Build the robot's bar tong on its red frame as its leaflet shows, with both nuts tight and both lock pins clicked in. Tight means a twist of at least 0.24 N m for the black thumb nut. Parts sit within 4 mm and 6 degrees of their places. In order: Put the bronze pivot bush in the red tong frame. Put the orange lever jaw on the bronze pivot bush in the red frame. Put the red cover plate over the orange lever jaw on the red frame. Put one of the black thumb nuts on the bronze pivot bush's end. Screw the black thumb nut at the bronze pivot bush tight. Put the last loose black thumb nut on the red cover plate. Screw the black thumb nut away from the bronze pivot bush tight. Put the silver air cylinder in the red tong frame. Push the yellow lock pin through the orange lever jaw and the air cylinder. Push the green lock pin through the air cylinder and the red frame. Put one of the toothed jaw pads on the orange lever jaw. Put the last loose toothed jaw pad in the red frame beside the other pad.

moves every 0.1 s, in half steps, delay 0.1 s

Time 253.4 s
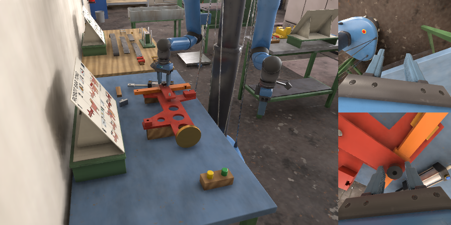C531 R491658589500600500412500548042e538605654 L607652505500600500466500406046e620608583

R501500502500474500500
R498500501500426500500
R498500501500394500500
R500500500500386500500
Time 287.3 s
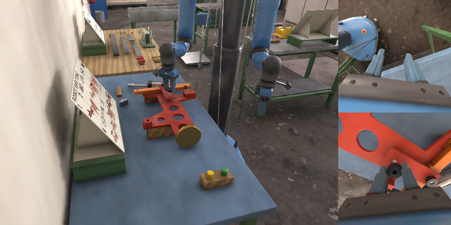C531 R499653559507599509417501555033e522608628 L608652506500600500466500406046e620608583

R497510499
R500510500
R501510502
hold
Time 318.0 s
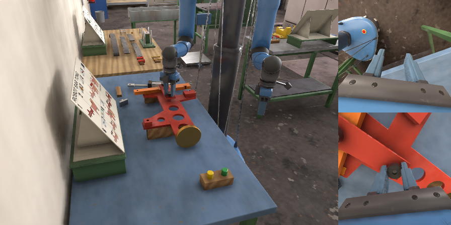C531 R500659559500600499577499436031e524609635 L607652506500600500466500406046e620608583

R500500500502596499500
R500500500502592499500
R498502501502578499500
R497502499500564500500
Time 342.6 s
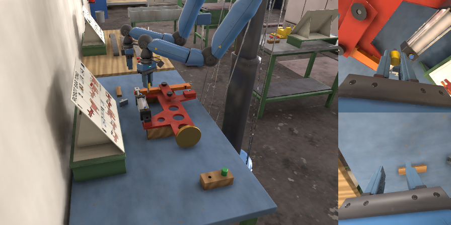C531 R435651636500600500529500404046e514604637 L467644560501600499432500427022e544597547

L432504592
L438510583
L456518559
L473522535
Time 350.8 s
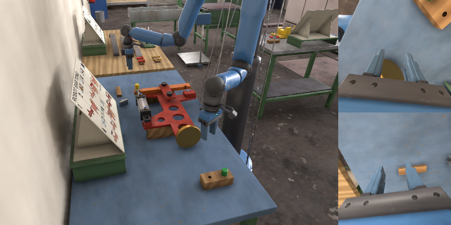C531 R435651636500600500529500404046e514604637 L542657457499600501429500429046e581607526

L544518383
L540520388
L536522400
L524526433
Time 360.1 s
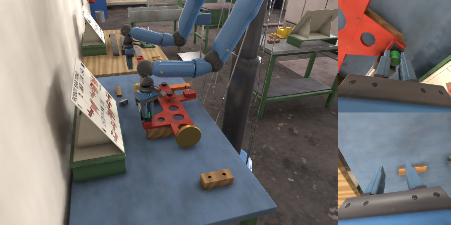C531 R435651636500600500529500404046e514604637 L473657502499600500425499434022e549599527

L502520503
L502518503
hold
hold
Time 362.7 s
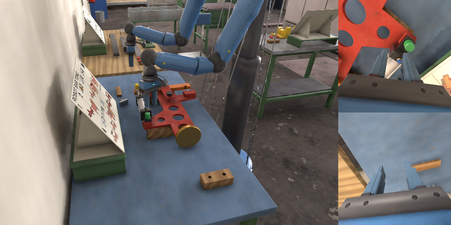C531 R436651648494600499517500401046e517605640 L479647515499600499425499434033e556602532

R500500500 L523502555
L516502542
L509502523
L503502508
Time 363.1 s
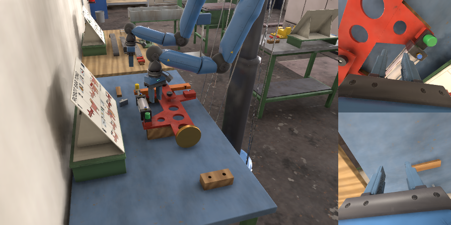C531 R436651648494600499517500401046e517605640 L482647524500600499425499434033e560604536

hold
hold
hold
hold
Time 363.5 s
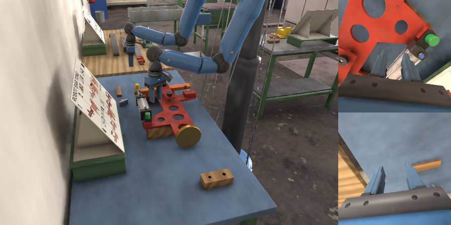C531 R435651648494600499517500401046e517605640 L482648524500600500425500434033e560604536

B499499502
B498497511
B496494523
B494491535
B491489546
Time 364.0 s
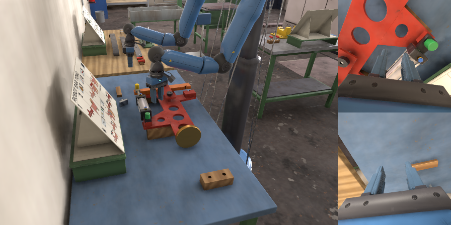C531 R433651643494600499522500402046e515605639 L487648521500600500428500431033e565604537

B490486555
B489484562
L501498502 B488482569
B487481573
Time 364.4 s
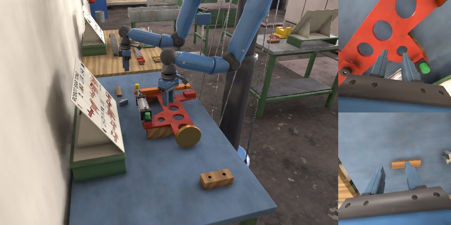C531 R429651623495600498539500408046e510605633 L503648513500600500442500419033e578604543

B487481574
B487481574
B487481573
B488482569
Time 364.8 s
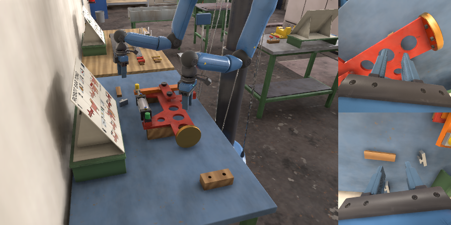C531 R428651597495600497559500419046e504605626 L526648507500600500462500408033e592604553

B489485562
B491487553
B492489544
B494491534
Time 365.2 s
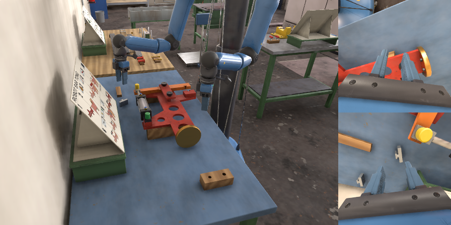C531 R432651577496600496573500431046e502605619 L544648506500600500479500402033e600604563

B496494522
B498498510
hold
hold
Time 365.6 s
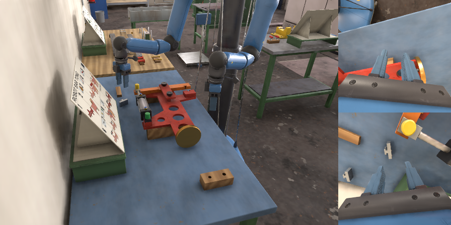C531 R434651571496600496577500436046e502605618 L550648506500600500485500401033e602604565

hold
hold
hold
hold
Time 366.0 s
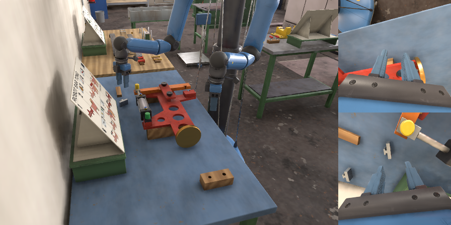C531 R434651571496600496577500436046e502605618 L550648506500600500485500401033e602604565

R500508500e500508500 L500506500e500508500
R500522500e500522500 L500522500e500522500
R500536500e500536500 L500538500e501536502
R500546500e501542502 L500548500e501542502
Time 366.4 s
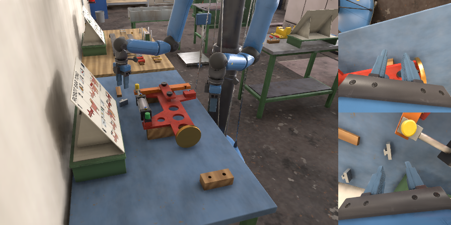C531 R434655571496600496577500436046e502609618 L550651506500600500485500401033e602608565

R500548500e501542502 L500548500e501542502
R500544500e500540500 L500542500e501540502
R500532500e500540500 L500532500e500540500
R500514500e499528498 L500516500e499528498
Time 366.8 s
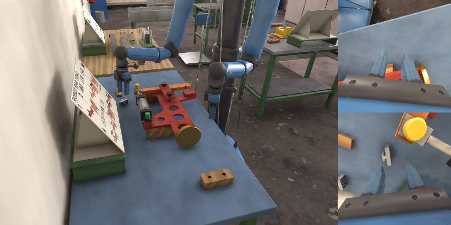C531 R434665571496600496576500436046e502618618 L550662506500600500485500401033e602618565

hold
hold
L501500502
hold
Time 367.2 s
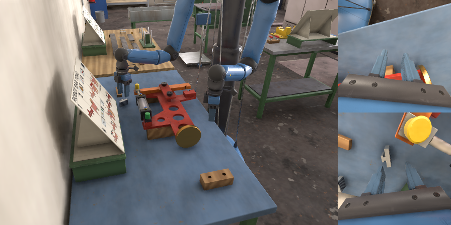C531 R434666571496600496577500436046e501620618 L550663506500600500485500401033e602619565

hold
R484502508498504501500
R459504518497508502500
R428504529495512503500
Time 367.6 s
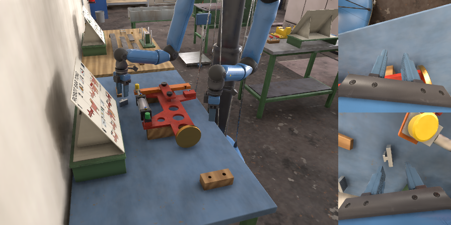C531 R430667573495600495574500433046e500619618 L550663506500600500485500401033e602619565

R405504538495518506500
R396502546495520506500
R394500550495520506500
R392500547496522508500
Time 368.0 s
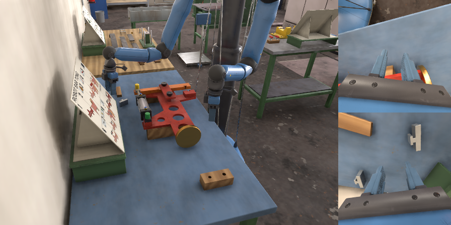C531 R407667582491599491564500423046e487615618 L550663506500600500485500401033e602619565

R391500545495522511500
R393502546495522511500
R402506547496520508500
R432516534497514507500
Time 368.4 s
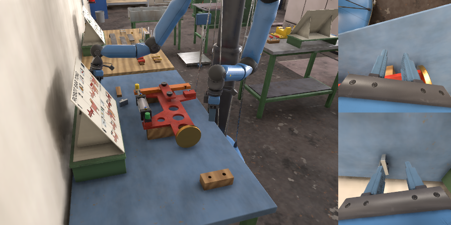C531 R384668592483598490551500414046e471606619 L550663506500600500485500401033e602619565

R465526516
R486520505
hold
hold
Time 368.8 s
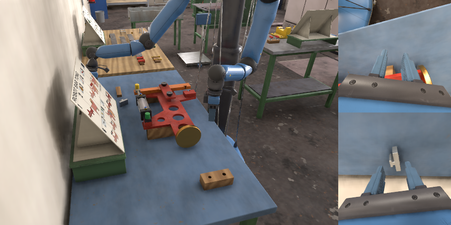C531 R379672595481598490549500413046e467603619 L550663506500600500485500401033e602619565

R503500501500500500500
hold
hold
hold
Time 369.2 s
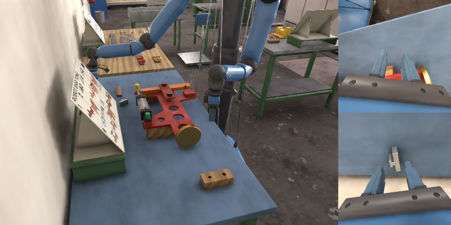C531 R379672595481598490549500413046e467603619 L550663506500600500485500401033e602619565

R501498497
hold
hold
hold
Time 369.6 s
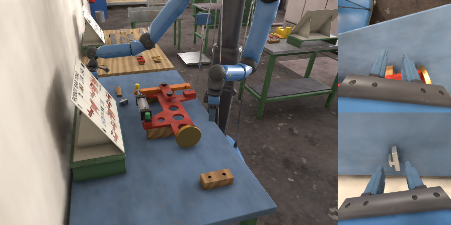C531 R379672594481598490549500413046e467603619 L550663506500600500485500401033e602619565

R498514501
R498528501
R498534501
R499532498500500500460
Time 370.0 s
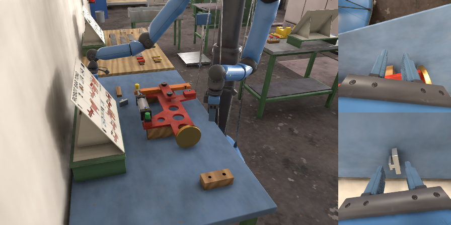C531 R379678595482598490549500413046e465601619 L550663506500600500485500401033e602619565

R500520500500500500460
R500508500500500500460
R501502502500500500461
hold
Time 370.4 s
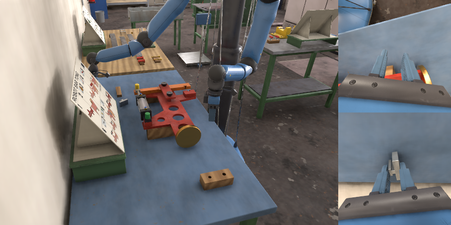C531 R379680594482598490549500413023e464600618 L550663506500600500485500401033e602619565

hold
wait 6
R503498501
hold
hold
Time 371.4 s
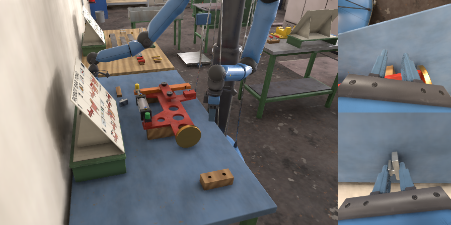C531 R379680595482598490549500413023e465601618 L550663506500600500485500401033e602619565

hold
R505480497
R517462489
R545454474498502501500
R578454459500504500500
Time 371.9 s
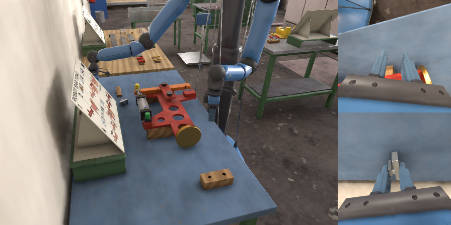C531 R382675593481598490549500413023e472606618 L550663506500600500485500401033e602619565

R596458449500504500500
R603462445500504500500
R605462445499504498500
R604460451499504498500
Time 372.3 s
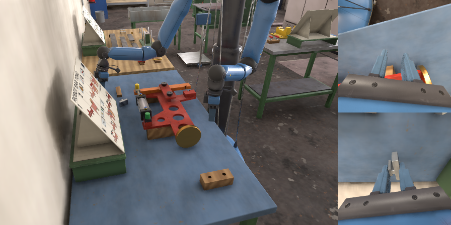C531 R403666581481598491546501411023e490616618 L550663506500600500485500401033e602619565

R604460458499504498500
R607458461499504498500
R608458467500504500500
R607458473500504500500
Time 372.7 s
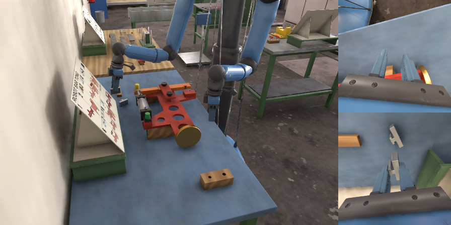C531 R427657572480598491543500410023e505621620 L550663506500600500485500401033e602619565

R603462481501504497500
R597468490501504497500
R596480495
R600492497500504500500
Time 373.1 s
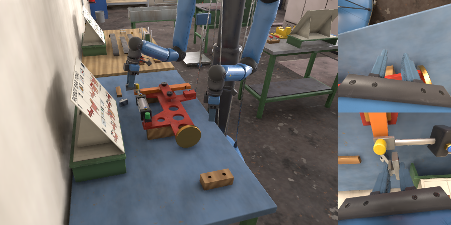C531 R449649569480598492540500408023e516623625 L550663506500600500485500401033e602619565

R606498503500504500500
R613500513499504498500
R617502522499504498500
R617504530499504498500
